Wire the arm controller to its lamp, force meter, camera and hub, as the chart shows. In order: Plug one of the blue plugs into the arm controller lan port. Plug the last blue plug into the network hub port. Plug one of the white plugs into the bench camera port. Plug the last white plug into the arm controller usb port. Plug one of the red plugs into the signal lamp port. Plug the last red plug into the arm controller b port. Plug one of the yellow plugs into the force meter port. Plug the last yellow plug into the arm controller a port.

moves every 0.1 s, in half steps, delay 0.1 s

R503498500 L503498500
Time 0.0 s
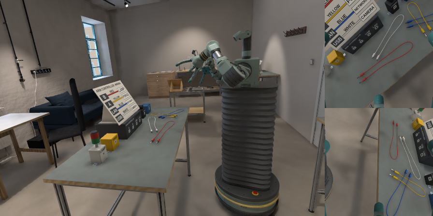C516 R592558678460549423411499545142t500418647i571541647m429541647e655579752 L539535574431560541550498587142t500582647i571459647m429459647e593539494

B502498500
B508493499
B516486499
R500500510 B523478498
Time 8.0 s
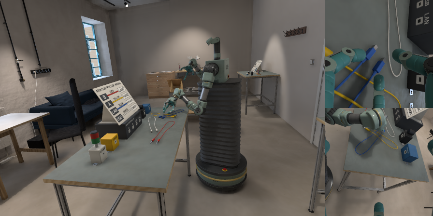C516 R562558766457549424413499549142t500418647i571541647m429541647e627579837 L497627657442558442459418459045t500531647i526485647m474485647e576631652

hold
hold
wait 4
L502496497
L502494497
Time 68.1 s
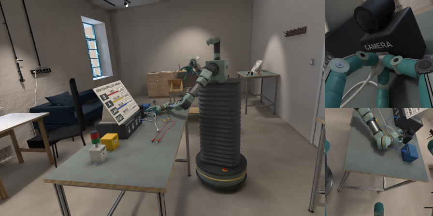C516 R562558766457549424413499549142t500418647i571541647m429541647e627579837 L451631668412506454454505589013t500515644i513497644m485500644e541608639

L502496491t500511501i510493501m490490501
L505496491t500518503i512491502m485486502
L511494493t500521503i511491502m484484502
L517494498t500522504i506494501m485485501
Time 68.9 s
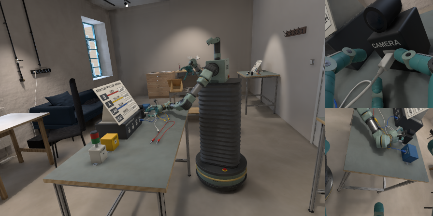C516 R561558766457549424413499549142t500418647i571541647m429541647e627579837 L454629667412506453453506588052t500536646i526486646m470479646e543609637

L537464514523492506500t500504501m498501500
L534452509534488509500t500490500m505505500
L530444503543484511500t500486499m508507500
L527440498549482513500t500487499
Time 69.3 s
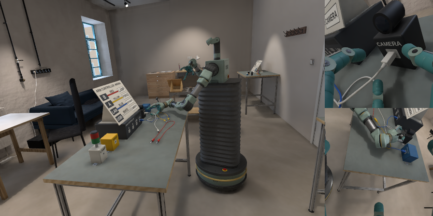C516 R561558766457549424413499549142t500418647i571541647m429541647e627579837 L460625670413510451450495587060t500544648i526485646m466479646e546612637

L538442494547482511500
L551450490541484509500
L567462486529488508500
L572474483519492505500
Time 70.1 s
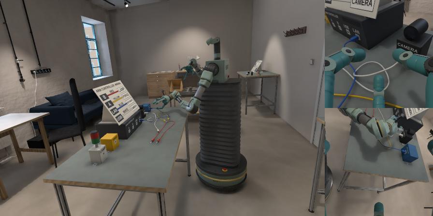C516 R562558766457549424413499549142t500418647i571541647m429541647e627579837 L477613667419522446442462572046t500531647i526485646m473484646e557620640

hold
hold
hold
hold
B500502502
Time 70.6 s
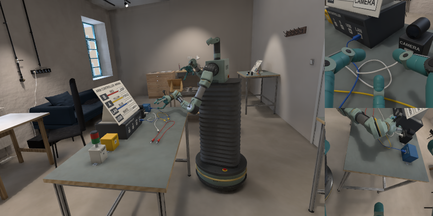C516 R561558766457549424413499549142t500418647i571541647m429541647e627579837 L478613666419522446442462572046t500531647i526485646m473484646e558621640

B499508507
B498518513
L499500492 B497528521
B496537528
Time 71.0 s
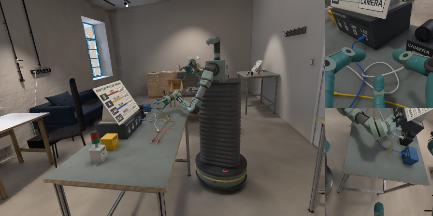C516 R559558761459549423412499547142t500418647i571541647m429541647e623579834 L478612659420521443440462570046t500531647i526485646m473484646e558621635

B494545535
B493552540
B492558545
B492562548
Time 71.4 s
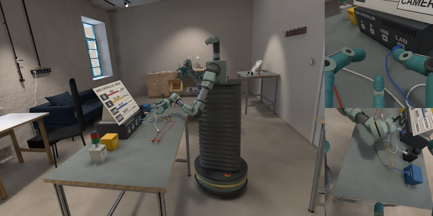C516 R546558732468549419407499537142t500418647i571541647m429541647e604579814 L477613622427522435432462563046t500531647i526485646m473484646e559621610

B491566551
B490568552
B490569553
B490568552
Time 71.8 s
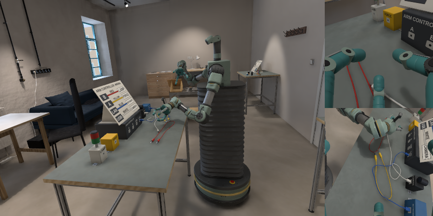C516 R534558691480549415403499522142t500418647i571541647m429541647e580579783 L482613573437522425424462552046t500531647i526485646m473484646e566621574

B491565551
B491561548
B492556544
B493551539
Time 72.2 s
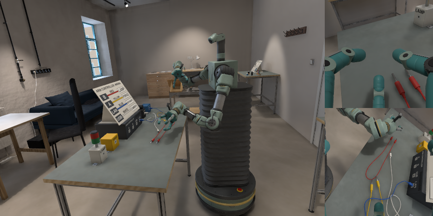C516 R529558650493549413400499508142t500418647i571541647m429541647e561579747 L495613525449522417417462541046t500531647i526485646m473484646e577621538

B495543533
B496535527
B497526520
B498516513
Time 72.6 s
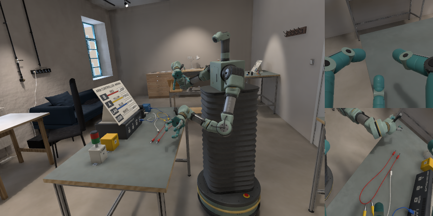C516 R529558624501550413400499499142t500418647i571541647m429541647e551579721 L507613496457522413414462533046t500531647i526485646m473484646e588621515

B500507506
B502506505
B506512509
B510521518
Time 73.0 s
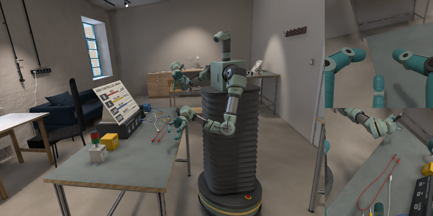C516 R529558619503549413400499497142t500418647i571541647m429541647e549579714 L509612491459522411413462531046t500531647i526485646m473484646e591621509

B514531526
B517541533
B521548539
B523554545
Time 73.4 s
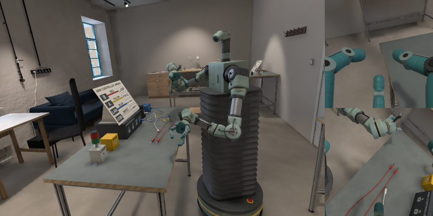C516 R523558596510549413401499488142t500418647i571541647m429541647e536579695 L514613466467522408411462524046t500531647i526485646m473484646e594621494

B524558549
B525562551
B526564553
B527566554
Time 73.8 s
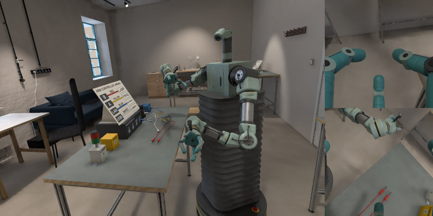C516 R517558556522549416403499474142t500418647i571541647m429541647e516579658 L527613426480522404408462511046t500531647i526485646m473484646e601621466

B527565554
B526563552
B524559549
B522554544
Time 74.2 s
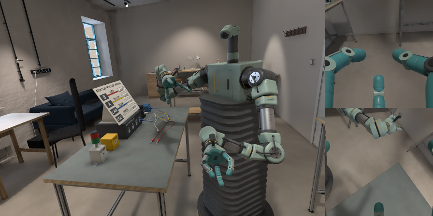C516 R517558510535549420409499459142t500418647i571541647m429541647e501579612 L547613384495522403408462496046t500531647i526485646m473484646e615621436

B519547539
B517539533
B514531527
B510523519
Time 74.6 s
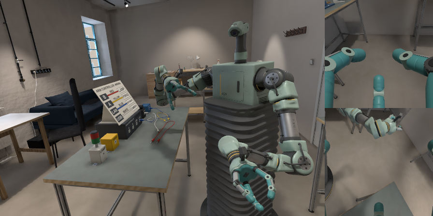C516 R523558480543550425414499450142t500418647i571541647m429541647e494579577 L566613358506522403409462486046t500531647i526485646m473484646e628621415

B506513511
hold
hold
hold
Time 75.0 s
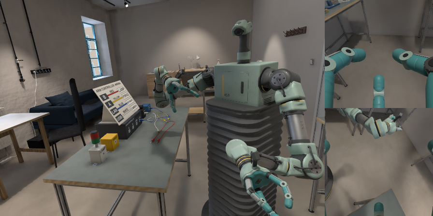C516 R524558472546549426415499447142t500418647i571541647m429541647e493579565 L571613351508522403409462483046t500531647i526485646m473484646e633621409

hold
hold
hold
hold
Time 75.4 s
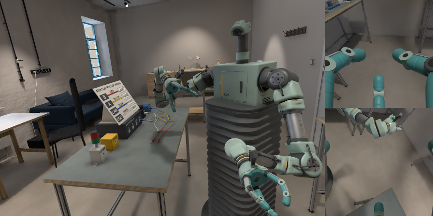C516 R524558473546549426415499447142t500418647i571541647m429541647e493579565 L570613352509522403409462483046t500531647i526485646m473484646e632621409

hold
hold
hold
hold
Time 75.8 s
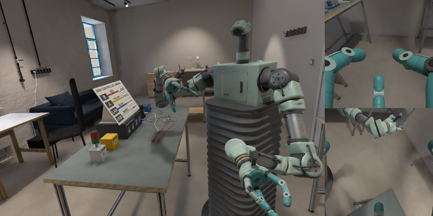C516 R524558473546549426415499447142t500418647i571541647m429541647e493579565 L570613352508522403409462483046t500531647i526485646m473484646e633621409

hold
R499504512502504497500t500502500i498499500m502499500 L504494501502504504500
R492512527505508494500t500511500i491495500m509495500 L506490502504508511500
R484524553508516486500t500512500i490494500m510494500 L508486503510514520500
R474536576513524480500t500510500i491495500m509495500 L511480506512520530500
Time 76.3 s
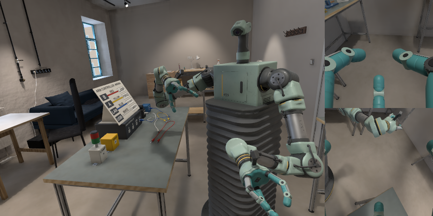C516 R523559474545549426414501449141t500422647i568539647m432539647e494579567 L571612352506523403410460485046t500531647i526485646m473484646e634621408

R464550601517532472500t500507499i491495499m509495499 L512474507519526538500
R457560616520538468500t500506500i491495500m509495500e578512650 L515470507522530543500
R455564622522538466500t500505500i491495500m509495500e591504653 L515466507527532544500
R455562622522538466500t500506500i490494500m510494500e596506631 L515466507531534542500
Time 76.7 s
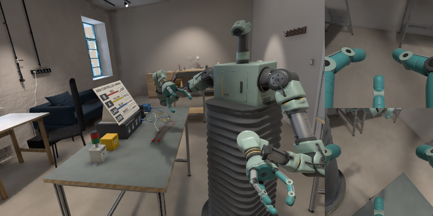C516 R517566489539549422408517464113t500434647i555532647m445532647e503582587 L572610353488532406417445491046t500531647i526485646m473484646e643619406

R455562619520538468500t500507500i490494500m510494500e599506613 L516468505533534539500
R456562618519538466500t500508500i490494500m510494500e600510596 L515468504536534536500
R455564622520540465500t500508500i490494500m510494500e599512581 L515468504540534534500
R452564625520540462500t500508500i490494500m510494500 L515466504545534530500
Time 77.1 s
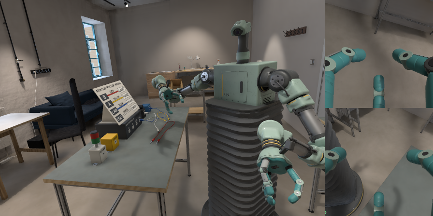C516 R509577509532551420408538488091t500442647i544525647m456525647e520584608 L573605354463543418431428494046t500531647i526485646m473484646e657612401

R452566630518542461500t500508500i490494500m510494500 L516466505549534525500
R450568631518542461500t500508500i489494500m511494500 L515466507551536522500e588404462
R449570633516542460500t500511500i491495500m509495500 L513468505549534518500
R449570633518542458500t500512500i495497500m505497500 L512470504546530516500
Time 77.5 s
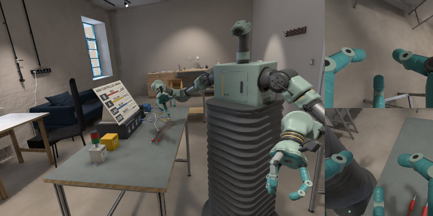C516 R501588530524552418420558513067t500452647i533519647m467519647e536586618 L575600355441555441440421486046t500531647i526485646m473485646e673598394

R449570633516542457500t500512500i497498500m503498500 L509474502537524511500
R449570633515542458500t500502499i498499499m502499499 L506480502527518508500
R449570633515542458500t500509497i487492495m513492495 L504486501516512505500
R450570631512544459500t500505500i499500500m501500500
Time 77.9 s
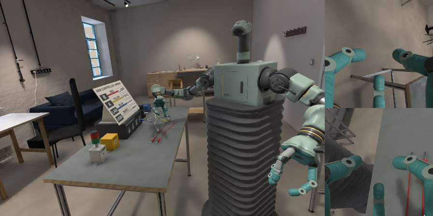C516 R492600552517555418441573536049t500464647i527515647m473515647e546585624 L576596356429561464443421477046t500531647i526485646m473485646e681587390

R450570631512544459500t500503501i502501501m498501501 L502496501504502501500
R452572630511542460500i505503502m495503502e491480505 L502498501
R456572618510538462500t500501501i503502501m497502501
R464576601509532466500
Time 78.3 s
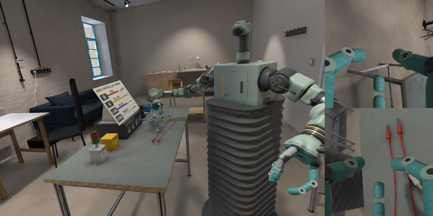C516 R484611574510556418471581551044t500468647i525514646m475514646e548580627 L576596356428562468444421475046t500531647i526485646m473485646e682585390

R475574574507524475500t500502500
R485568549505516484500
R492556527503510492500
R497542513
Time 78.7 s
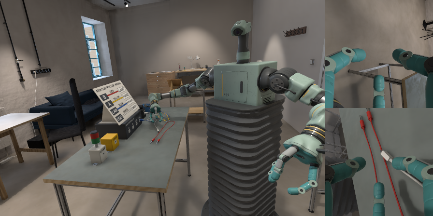C516 R478624588507557418493582557045t500470647i526515647m474515647e543579625 L576596356428562468444421475046t500531647i526485646m473485646e682585390

R501526506
hold
hold
hold
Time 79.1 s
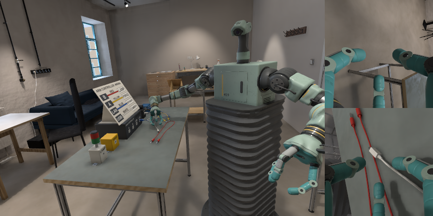C516 R478630590506558419495582558044t500470647i526515647m474515647e541580624 L576596356428562468444421475046t500531647i526485646m473485646e682585390

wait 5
R503496500 L504498498
R504494501
hold
hold
hold
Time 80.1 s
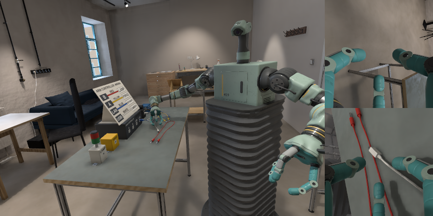C516 R478630590506558419495581558044t500470647i526515647m474515647e542580624 L576596356428562468444421475046t500531647i526485646m473485646e682585390

R501498498t500501500i499499500m501499500
R502500494t500510500i492495500m508495500
R503502487503498500500t500504499i496497499m504497499
R505504481504496501500t500514494i483490492m517490492
R505504474504494501500t500505500i495497500m505497500
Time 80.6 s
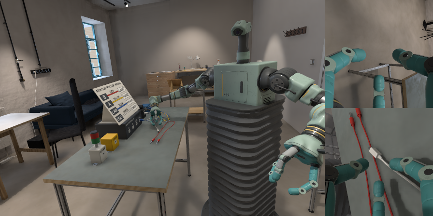C516 R478630589506558419495581558033t500476647i522512647m478512647e542580624 L576596356428562468444421475046t500531647i526485646m473485646e682585390

R506506469504492501500t500502501i498499501m502499501
R505508468504492501500t500499503i502502504m498502504
R505508468506492499500t500504499i495497498m505497498
R505510468506492499500t500516492i480489488m520489488
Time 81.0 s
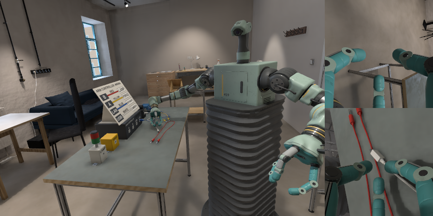C516 R479632584509561421493580560022t500480646i516509646m484509646e541581624 L576596356428562468444421475046t500531647i526485646m473485646e682585390

R505514471504494501500t500504499i495497498m505497498
R504518475t500508497i490494495m510494495
R505522481t500492505i509506506m491506506
R504524488
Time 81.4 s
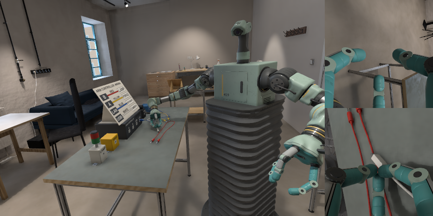C516 R479634579512563423490578562002t500489643i507504642m493504642e540583623 L576596356428562468444421475046t500531647i526485646m473485646e682585390

R503520492t500493503
R502514497e499514492
Re499510494
hold
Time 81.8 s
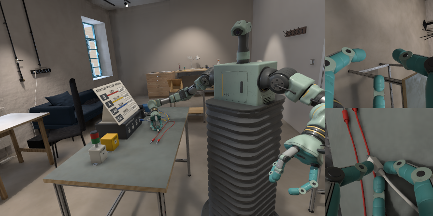C516 R479638578512563423490578562018t500483647i514508646m486508646e540585621 L576596356428562468444421475046t500531647i526485646m473485646e682585390

R503502500
Rm499502501
Ri502503501
Rm498503501
R504500498
R505500494i502504501m498504501
R506500489
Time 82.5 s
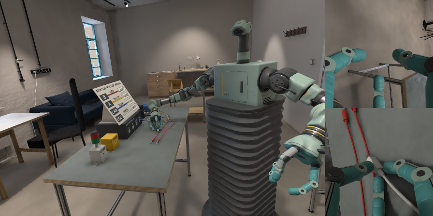C516 R479638578512563423490578562018t500483646i515508646m485507646e540586621 L576596356428562468444421475046t500531647i526485646m473485646e682585390

R507500485i502504501
R508500483m498504501
R509502482
R507502485i502503501
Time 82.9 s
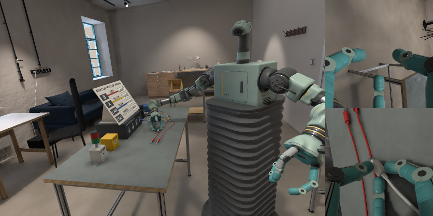C516 R480638575512563423490578562019t500483646i515509646m485509646e541586621 L576596356428562468444421475046t500531647i526485646m473485646e682585390

Ri502503502m498503502
hold
Rm497503502
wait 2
R504504498t500505500i496498500m504498500
R504506498
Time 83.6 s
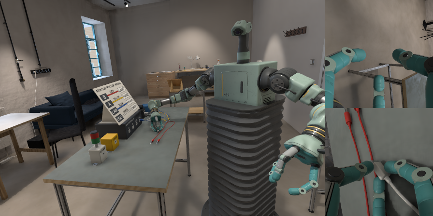C516 R480638574512563423490578562019t500483646i515509647m485509647e542587621 L576596356428562468444421475046t500531647i526485646m473485646e682585390

Rt500505500i495497500m504498500
Rt500505500i497500500
Rt500503500i500502500m500502500
Rt500512494i484493491m516493491
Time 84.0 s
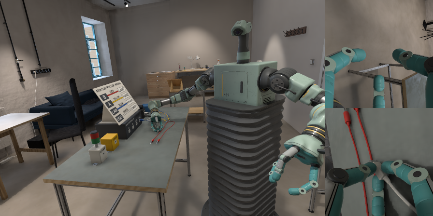C516 R480638574512563423490578562011t500488647i513505647m487506647e542587621 L576596356428562468444421475046t500531647i526485646m473485646e682585390

Rt500523485i470484478m530485478
Rt500531477i462479465m538479466
Rt500529479
Rm536481467
Rt500518488i464482467
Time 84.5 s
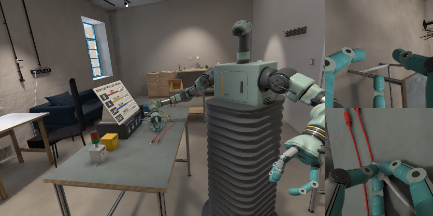C516 R480638573512562423490578562005t500492645i511503646m489504645e542587620 L576596356428562468444421475046t500531647i526485646m473485646e682585390

Rt500486500i471486478m528486479 L502498501
Rt500489498
Rt500489497i471489479m528489480
Rt500493497i471495481m528495482
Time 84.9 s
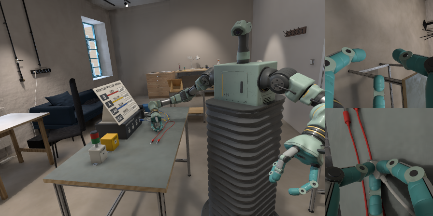C516 R480639574512563423490578562011t500482644i511497644m489497644e542588620 L576596356428562468444421475046t500531647i526485646m473485646e682585390

Rt500499499
Rt500508501
hold
hold
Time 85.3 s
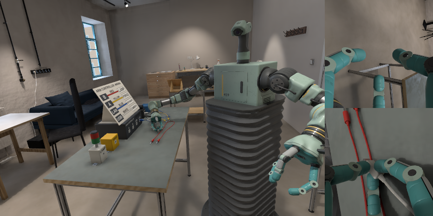C516 R480639574512563423490578562014t500479642i511495644m489495644e542588620 L576596356428562468444421475046t500531647i526485646m473485646e682585390

Rt500508502
Rt500511501
Rt500513499i471495480
Rt500514496i471493479m528493480
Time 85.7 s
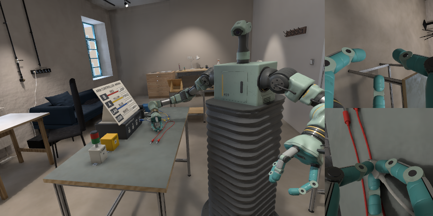C516 R480639574512563423490578562010t500484647i511497645m489498645e542588620 L576596356428562468444421475046t500531647i526485646m473485646e682585390

Rt500512493
Rt500507492i471491478m529491479
hold
Re493476509
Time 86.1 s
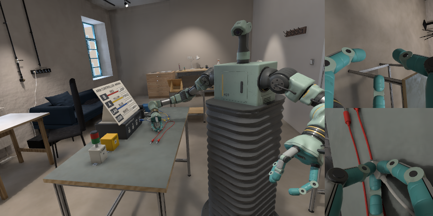C516 R480639574512563423490578562008t500486646i511499645m489500645e542588620 L576596356428562468444421475046t500531647i526485646m473485646e682585390

Rt500499500e485454519
Rt500497502e480438522
Rt500497503e477436520
Ri471493479m529493480e474434517
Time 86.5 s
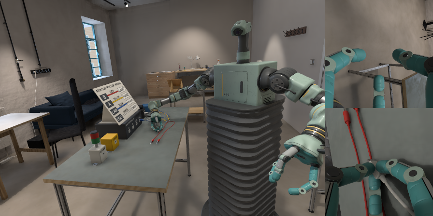C516 R480639574513563423490578562010t500484644i511497645m489498645e540582623 L576596356428562468444421475046t500531647i526485646m473485646e682585390

Rt500501501i471494479e472432513
Rt500506499e468434508
Re465434503
Re461436498
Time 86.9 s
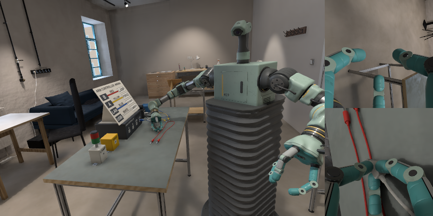C516 R480639573512563423490578562011t500482647i511497645m489498645e536571625 L576596356428562468444421475046t500531647i526485646m473485646e682585390

Re464438494
R502494501t500503496e463448492
R502488501t500505494e482462496
R503478500t500506493e498480503
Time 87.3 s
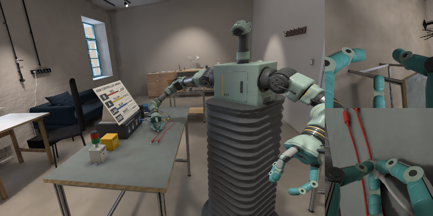C516 R480639574512563423490578562011t500483646i511497645m489498645e530561625 L576596356428562468444421475046t500531647i526485646m473485646e682585390

R500466500500500503500t500509492e513492510
R497452500497500508500t500511493e532506517
R486438502494498518500t500511496e545522520
R475428503489498530500e555540520
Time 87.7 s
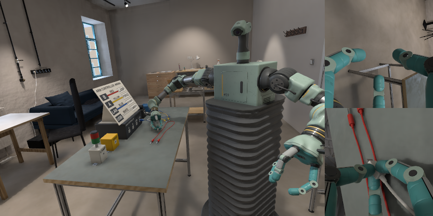C516 R480635573512563423489578562008t500486640i511497644m489498645e531558626 L576596356428562468444421475046t500531647i526485646m473485646e682585390

R461422505485498542500e556546516
R452418506482500552500t500495507e547546511
R447416509480502561500m525493483e544540509
R445414512482504565500t500494507
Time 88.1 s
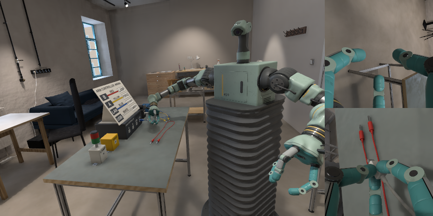C516 R473622574500558419472578556007t500487642i511498645m489499645e540565629 L576596356428562468444421475046t500531647i526485646m473485646e682585390

R442412518484506566500t500496504
R444410522487508566500t500501500
R445410528488510567500t500506495
R445410531493514568500
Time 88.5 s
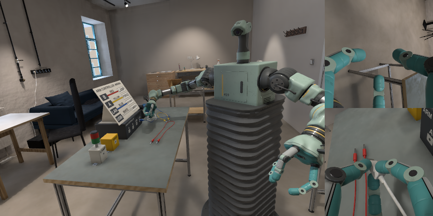C516 R463608576478546414446567550013t500479650i510497644m488497645e546571630 L576596356428562468444421475046t500531647i526485646m473485646e682585390

R446410536495518568500
R446408539497522566500
R447408545499528563500
R448406550500532561500
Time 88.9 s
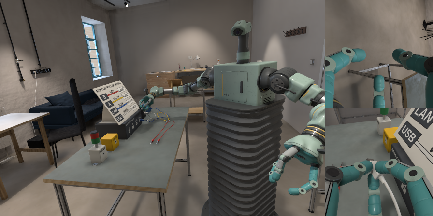C516 R453593582455531416429544554012t500481646i510497644m488497645e550578629 L576596356428562468444421475046t500531647i526485646m473485646e682585390

R450406555502536560500
R450408560501540557500
R453408563502544552500
R455410567500548548500
